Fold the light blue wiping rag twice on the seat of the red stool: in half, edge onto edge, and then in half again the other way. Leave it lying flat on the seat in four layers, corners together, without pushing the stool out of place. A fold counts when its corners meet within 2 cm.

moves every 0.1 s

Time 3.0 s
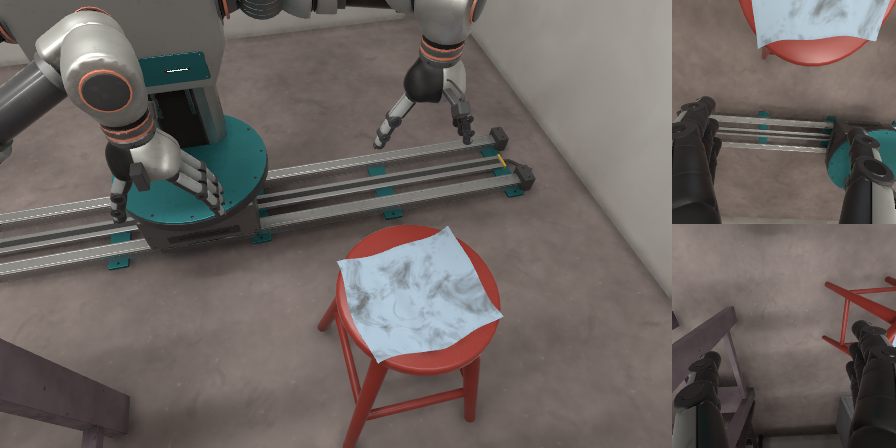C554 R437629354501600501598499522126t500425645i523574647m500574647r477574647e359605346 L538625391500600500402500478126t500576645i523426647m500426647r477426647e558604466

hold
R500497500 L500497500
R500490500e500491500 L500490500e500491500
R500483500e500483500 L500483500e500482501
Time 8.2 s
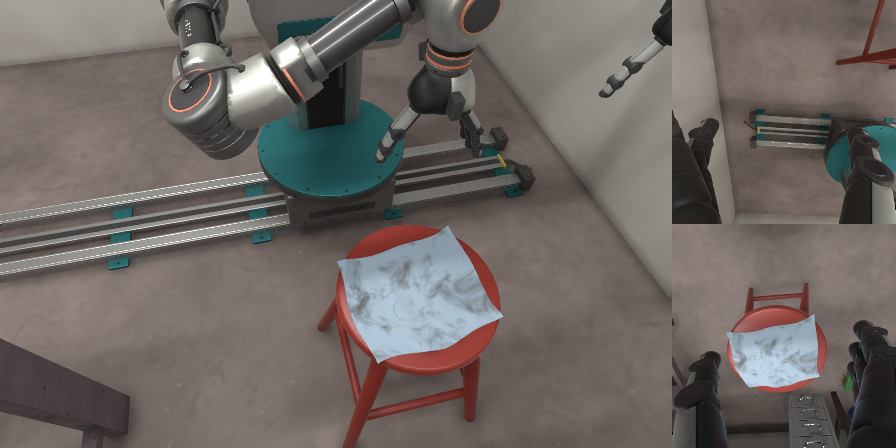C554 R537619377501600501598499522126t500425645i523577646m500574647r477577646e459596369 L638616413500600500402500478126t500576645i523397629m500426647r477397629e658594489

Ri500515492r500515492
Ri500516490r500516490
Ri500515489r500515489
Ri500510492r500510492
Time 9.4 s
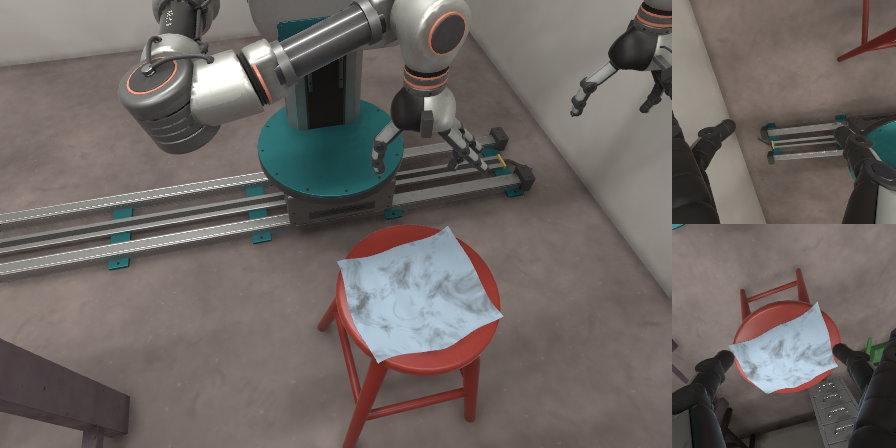C554 R534628375509599494599491495098t500440645i523601631m500555646r477601631e447591366 L624625408509599494401509505098t500560645i523397629m500445647r477397629e657597484

R490519495497517493500t500506500m500488500 L469520483496517494500t500494500m500512500e497511477
R489518495497517493500t500507500m500487500 L469520480497517494500t500494499m500512500e496512473
R488518494496517494500t500508500m500488500 L469520479497517494500t500493499m500512500e494511470
R488518494496517494500t500509500m500488500 L468520478496517495500t500492500m500512500e492512470
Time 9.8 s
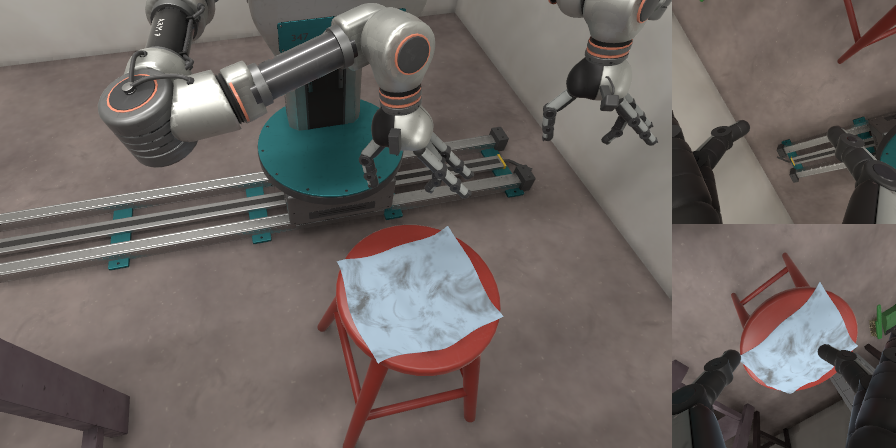C554 R529636373516598485593480470076t500447645i523601631m500541647r477601631e439597366 L611634399516598486407519530076t500553645i523397629m500459647r477397629e655602472

R487518494496517494500t500509500m500488500 L467519477496517495500t500491500m500512500e491510469
R486518494497517494500t500509500m500488500 L467519476496517494500t500490500m500512500e488511466
R485517493497517494500t500509500m500490500 L466519476496518494500t500490500m500511500
R485517493496517494500t500509500m500495500 L465519477496518495500t500491500m500505500e484515468
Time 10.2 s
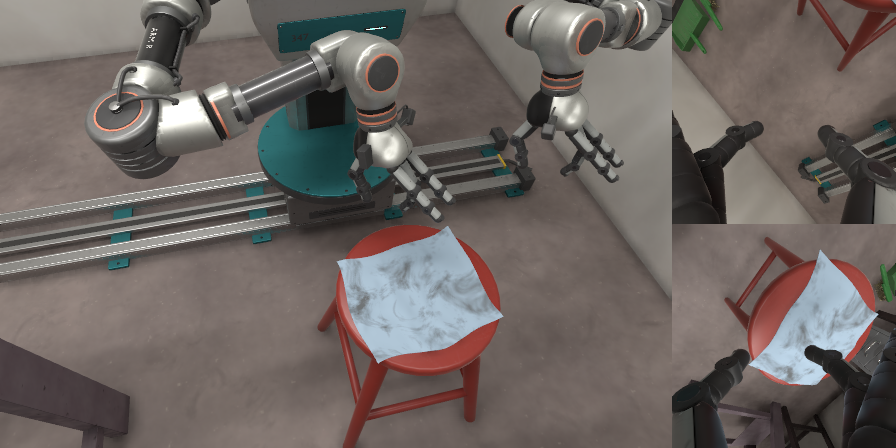C554 R523644369519595476580470448053t500457645i523601631m500527647r477601631e430604367 L596643388519595476420529553053t500543645i523397629m500473647r477397629e650608456

R484517493496517494500t500510500m500497500 L463518481496517494500t500490500m500504500e485508469
R482517493496517494500t500511500m500498500 L461517485496517494500t500489500e483509470
R482516493496517494500t500512499 L460518487496517494500t500488500
R481516494497517494500t500503499m500494499 L459518489496517495500t500498499m500505499
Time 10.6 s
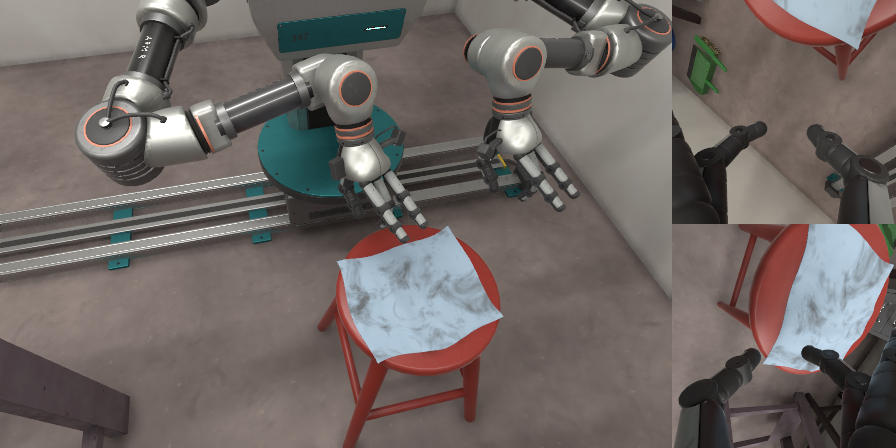C554 R515651366520592465560461431039t500468645i523601631m500525647r477601631e422612370 L579651381520592466440539569038t500531645i523397629m500475647r477397629e642613442

R480516493497517494500t500508498i500499501m500485496r500499501 L457518494496517495500t500492498i500502502m500515496r500502502
R479516493496517494500t500504500i500502498m500501500r500502498 L455517499496517494500t500495500i500500499m500499500r500500499
R480515494496516495500t500506499i500501499m500498499r500501499 L457516501497516495500t500494499i500501500m500504499r500501500e475513476
R482513495497514496500t500501501i500503498m500508502r500503498 L462514501497514496500t500498501i500498498m500492502r500498498e478509480
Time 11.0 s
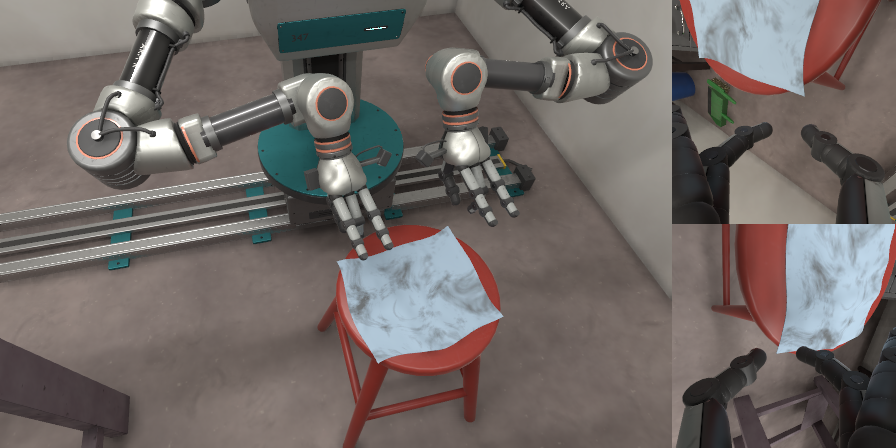C554 R506658363518588456538453420029t500473644i523600631m500520645r477600631e413620375 L560658379518588456462547580028t500526644i523401632m500481645r477401632e631621431

R486510496498511497500i500503497r500503497 L470511501498511497500i500498498m500495501r500498498
R490507498498507498500i500502498r500502498 L479507501499508498500
R495504499499503499500 L489504501499504499500
hold
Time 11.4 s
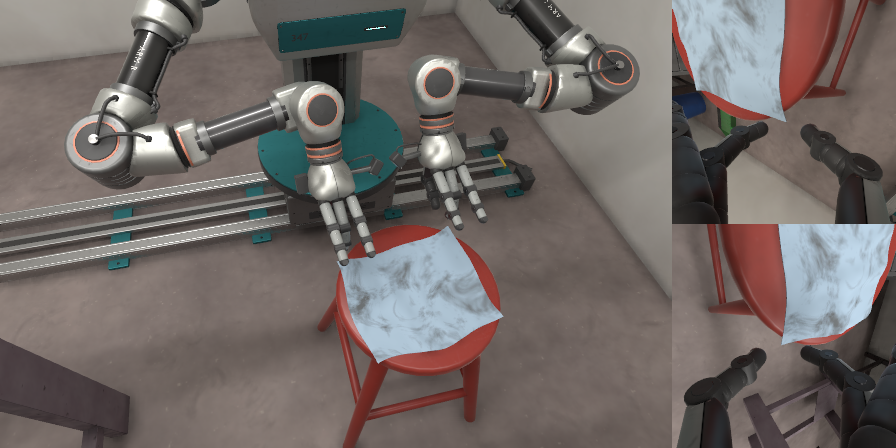C554 R503661362516587453529450418034t500473645i523603629m500525647r477603629e410623377 L552661380517587453471550582032t500526645i523402633m500476646r477402633e624624426

Li500497498r500497498
L501500500500500500500
R500501499 L501501499i500496496r500496496
R502507494 L502506493
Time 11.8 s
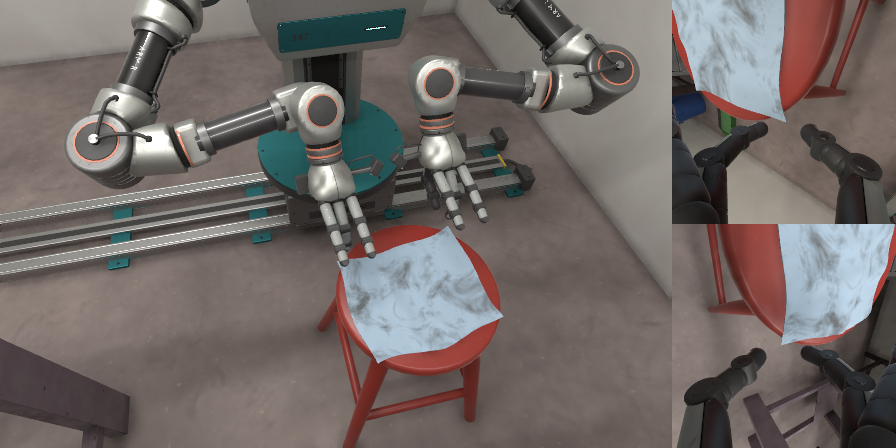C554 R503661361516587453529450418034t500473645i523603629m500525647r477603629e410623377 L552661379517587453471550582033t500526645i523399630m500476646r477399630e625624426

R504514489499501500500 L503513487i500498498r500498498
R504517488 L503517485
R504517490500500499500 L503517488
R503515494e499503502 L502514493
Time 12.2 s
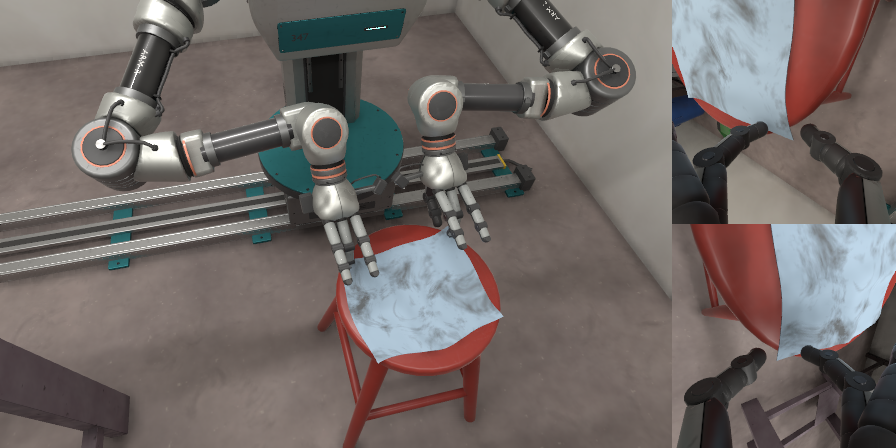C554 R505668357516587453528450418034t500473645i523603629m500525647r477603629e411626378 L553668374517587453471550582033t500526645i523397629m500476646r477397629e624626427

R501511498 L501510497
R500506499 L500506499
R500503500 L500504500
hold
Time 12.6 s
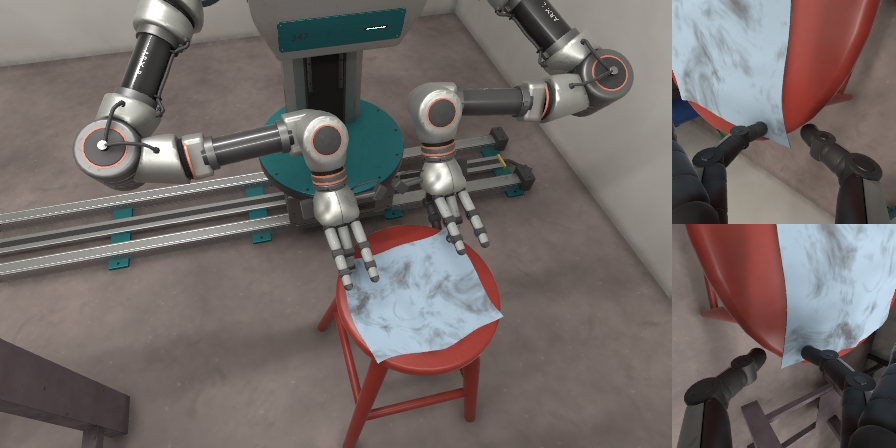C554 R505671356517586452528450418035t500473645i523603629m500525647r477603629e410627378 L554670373517587453471550582033t500526645i523397629m500475646r477397629e624627428

R500501500
hold
hold
R499504504494500498500 L499504503494500498500
R498506507488500496500 L498506507488500496500
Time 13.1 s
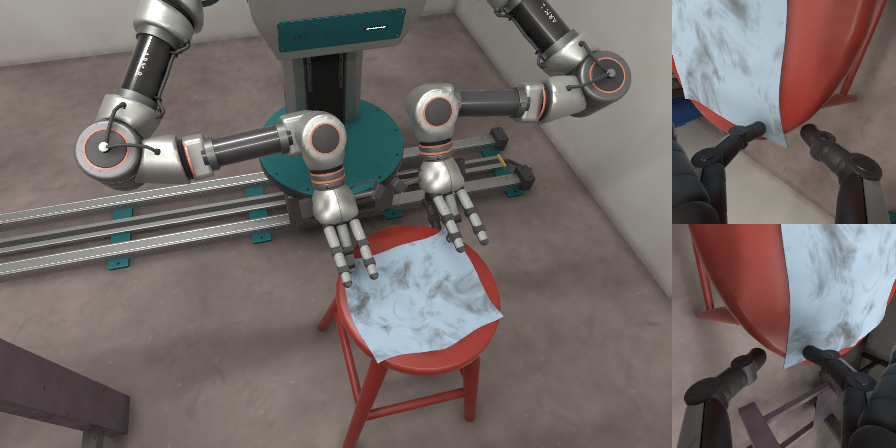C554 R505672357519583447527444422037t500473645i523603629m500527647r477603629e410628379 L553671374518583447472556578036t500526645i523397629m500473647r477397629e624628429

R497506509486500495500 L497506509486500495500e497511504
R498505509485500495500 L498505509486500495500m500503500e496510503
R498505509485500495500m500497500 L498505509486500495500m500504500e495512503
R498504508487500496500 L498504508486500495500m500505500e494511502
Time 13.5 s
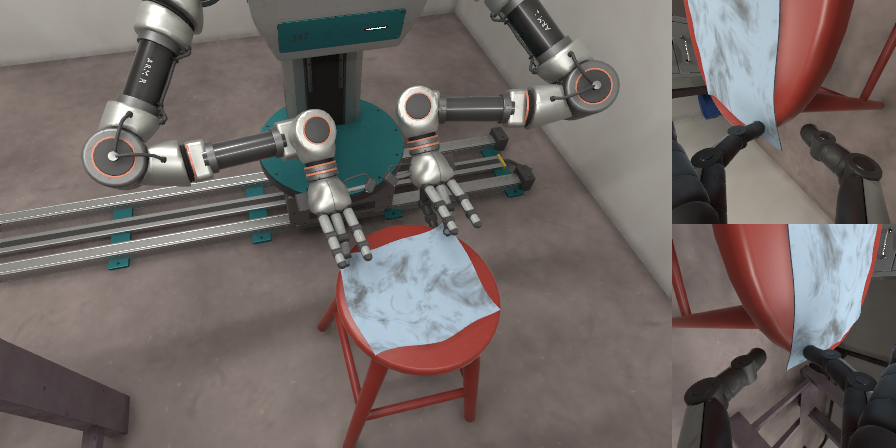C554 R504673360524568431522427436037t500473645i523603629m500527647r477603629e407635384 L552673377524568431477573565036t500526645i523397629m500473647r477397629e622633430

R499497504492500497500m500496499 L498497504491500497500
R500490500 L500491500m500505499
R500489496499500500500m500498500 L501490498m500502499
R500492495m500501500 L501493498m500499500
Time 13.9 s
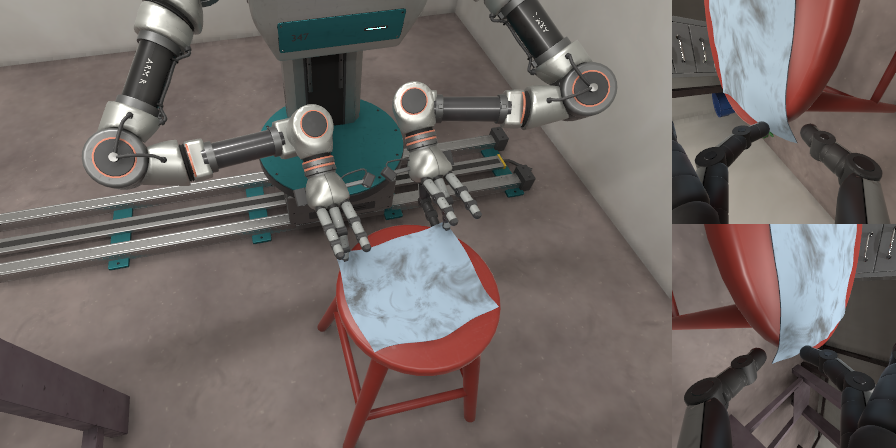C554 R503670360525564427521423439034t500473645i523603629m500524647r477603629e406635385 L552669378525564428479577561031t500526645i523397629m500478646r477397629e622633430

R500496497 L500496498m500498500
hold
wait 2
Rt500505500m500495500 Lt500494500m500505500
hold
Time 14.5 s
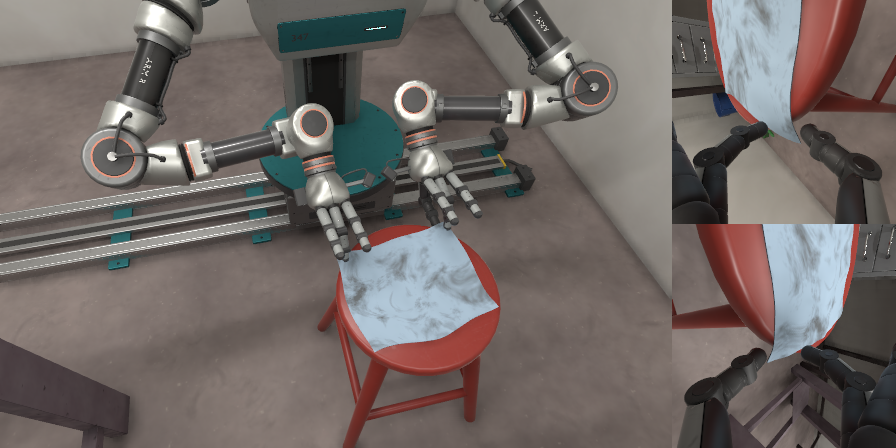C554 R503669360525564427521423439033t500474645i523603629m500524646r477603629e406635384 L552669377525564428479577561031t500525645i523397629m500477647r477397629e622633429

Rt500506500 Lt500494500m500505500
Rt500505500m500495500 Lt500494500m500505500
Rt500505500 Lt500494500m500505500
Rt500505500m500495500 Lt500494500m500505500
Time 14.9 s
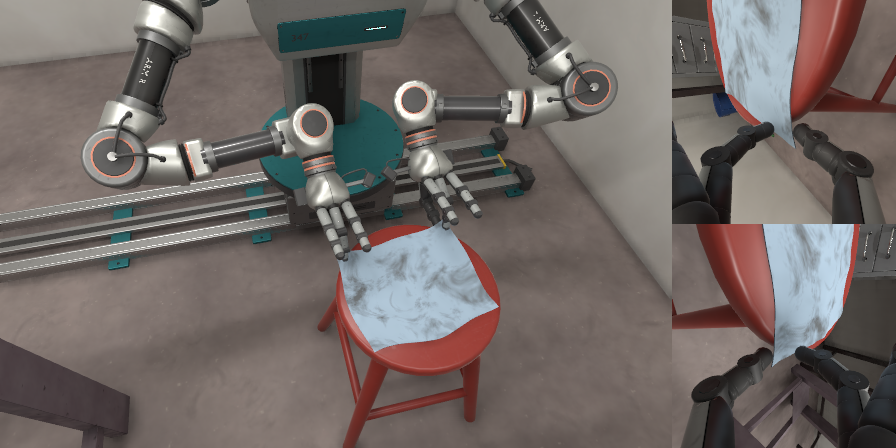C554 R503669360525564427521423439021t500480645i523603629m500518646r477603629e406635384 L552669377525564428479577561017t500518645i523397629m500483647r477397629e622633429

Rt500505500m500495500 Lt500494500m500505500
Rt500505500m500495500 Lt500494500m500505500
Rt500505500m500495500 Lt500494500m500505500
Rt500505500m500495500 Lt500494500m500505500
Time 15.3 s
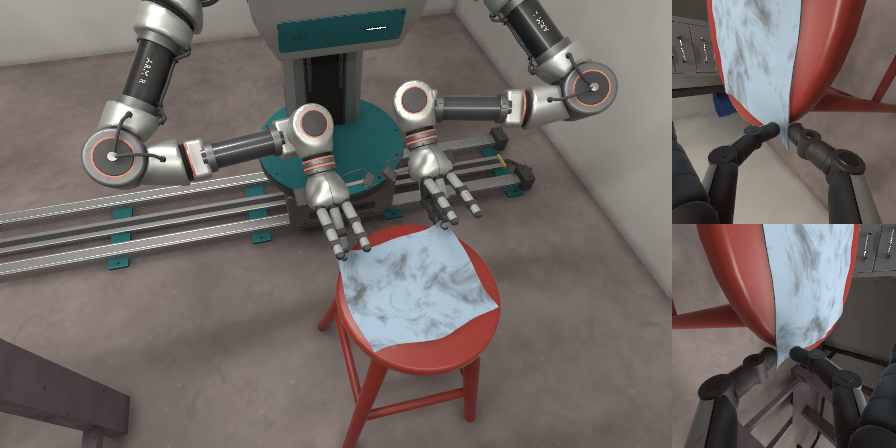C554 R503669360525564427521423439010t500485645i523603629m500512647r477603629e406635384 L552669377525564428479577561005t500511645i523397629m500489647r477397629e622633429

Rt500505500m500495500 Lt500494500m500505500
Rt500505500m500495500 Lt500494500m500505500
Rt500505500m500495500 Lt500494499m500506499
Rt500505500m500495500 Lt500493499m500508499
Rt500506499m500494499 Lt500494497i500501501m500508496r500501501
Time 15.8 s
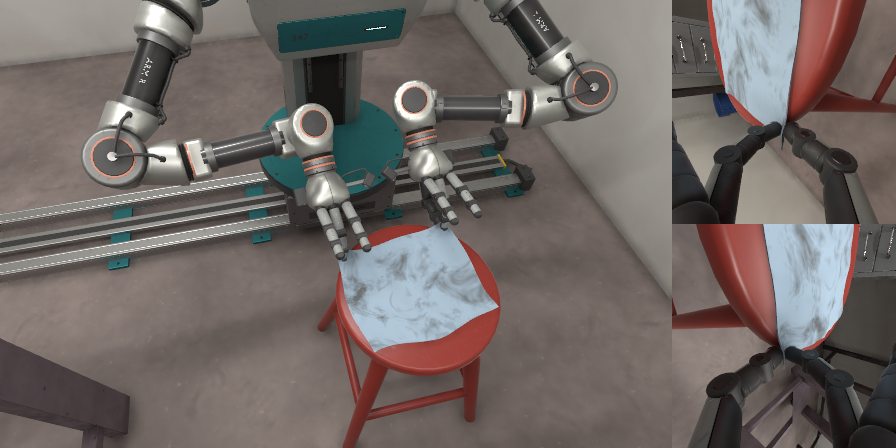C554 R503669360525564427521423439000t500490646i523603629m500508648r477603629e406635384 L552669377525564428479577561000t500508647i523397629m500491648r477397629e622633429

Rt500507499m500493499 Lt500490495i500504504m500514494r500504504
Rt500505498m500493497 Lt500486493i500506505m500519491r500506505
Rt500509496i500496503m500487494r500496503 Li500506505r500506505
Rt500512494i500494505m500482491r500494505 Lt500487494i500506505r500506505
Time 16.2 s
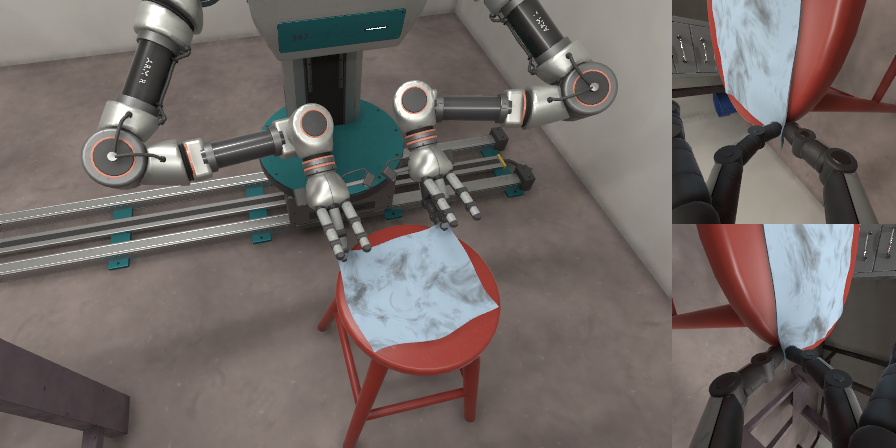C554 R503669360525564427521423439000t500491646i523602630m500508648r477602630e406635384 L552669377525564428479577561000t500508646i523403634m500491648r477403634e622633429

Ri500494505r500494505 Li500506505r500506505
Ri500494505r500494505 Li500507505r500507505
Ri500494505m500482492r500494505
Ri500493505r500493505
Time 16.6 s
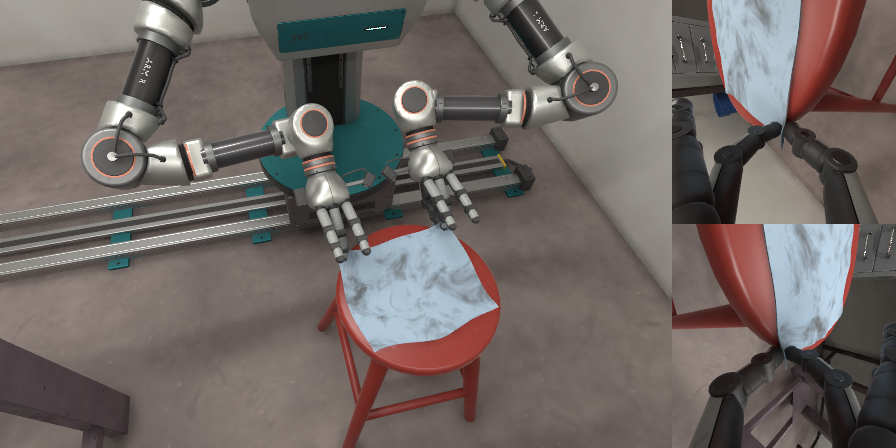C554 R503669360525564427521423439000t500492646i523594636m500508648r477594636e406635384 L552669377525564428479577561000t500508646i523410639m500491648r477410639e622633429

Ri500493504r500493504 Li500504502r500504502
Ri500494504r500494504 Li500504503r500504503
Ri500493504r500493504 Li500505503r500505503
Ri500493504r500493504 Li500503502r500503502
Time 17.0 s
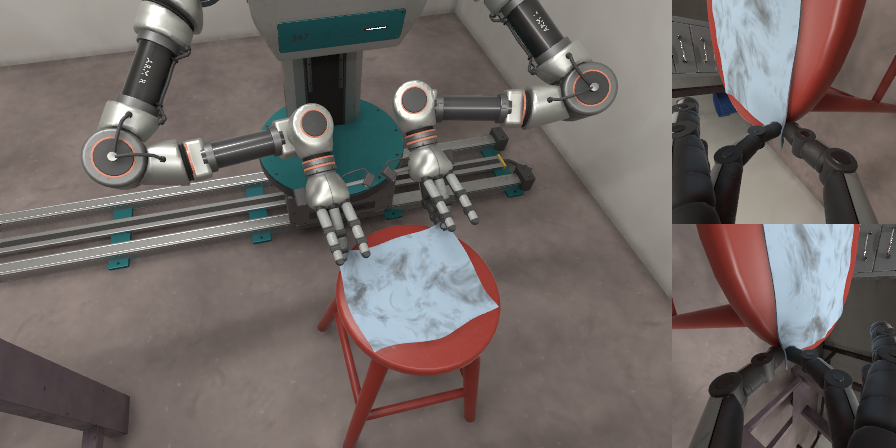C554 R503669360525564427521423439000t500491646i523586641m500508648r477586641e406635384 L552669377525564428479577561000t500508646i523414642m500491648r477414642e622633429

Ri500496502r500496502 Li500499499r500499499
Ri500497501r500497501 Li500499499r500499499
Ri500498501r500498501
Ri500497501r500497501 Li500502501r500502501
Ri500497501r500497501 Li500503502r500503502
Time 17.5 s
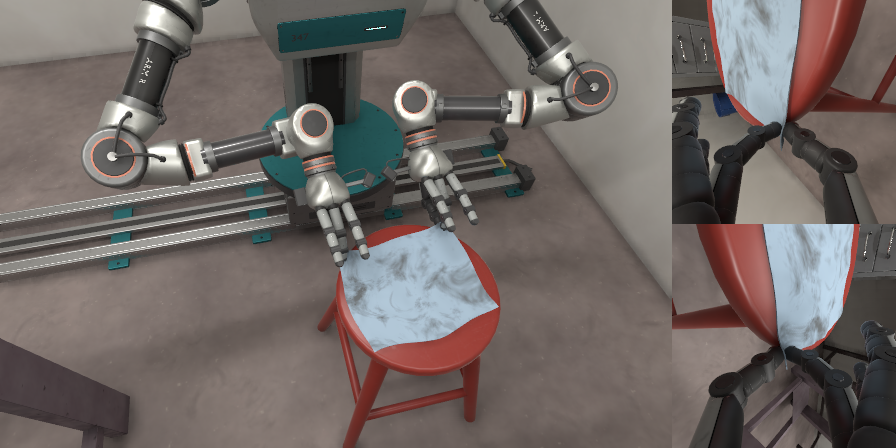C554 R503669360525564427521423439000t500491646i523580644m500508648r477580644e406635384 L552669377525564428479577561000t500508646i523415642m500491648r477415642e622633429

Li500503502r500503502
Li500502501r500502501
Li500500499r500500499
Li500500499r500500499
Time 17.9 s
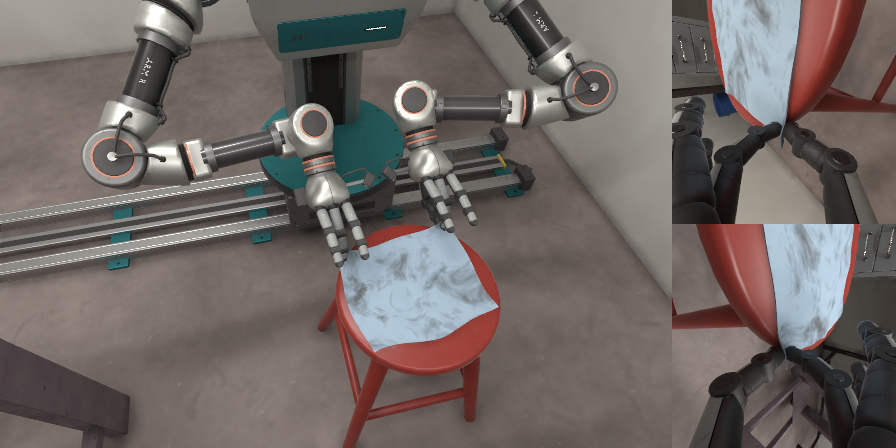C554 R503669360525564427521423439000t500492646i523578645m500508648r477578645e406635384 L552669377525564428479577561000t500508646i523418644m500491648r477418644e622633429

Li500502500r500502500
Li500504502r500504502
hold
hold
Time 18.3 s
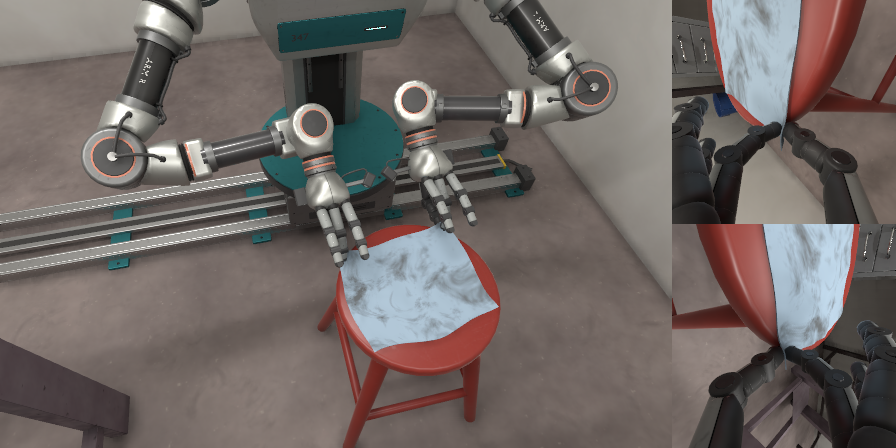C554 R503669360525564427521423439000t500492646i523578645m500508648r477578645e406635384 L552669377525564428479577561000t500508646i523421645m500491648r477421645e622633429

hold
hold
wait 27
R501493497504500501500e502491494 L501493498504500501500
R502486493508500503500e504484489 L502486494508500503500
